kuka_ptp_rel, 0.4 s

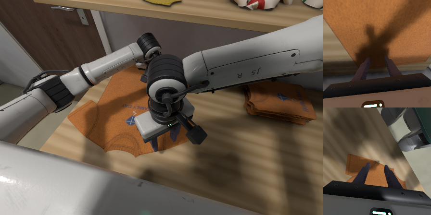R joints 104 2 -105 109 -81 72 60, 300 51 877, 0 0 -100, -69 72 0, 55. L joints 59 25 -60 81 -142 81 -129, 641 165 822, 46 4 -89, -8 100 0, 55. Torso joints 330. Base. Head 14 54. Camera 140 18 1289, 56 14 -81, 25 -97 0

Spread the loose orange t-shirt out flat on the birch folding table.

R: PTP_REL {A1 -1.90, A2 -4.38, A3 -2.23, A4 -3.89, A5 -1.44, A6 -1.81, A7 14.25}
L: PTP_REL {A1 2.68, A2 -4.28, A3 -0.61, A4 -9.32, A5 0.52, A6 -3.14, A7 -3.13}
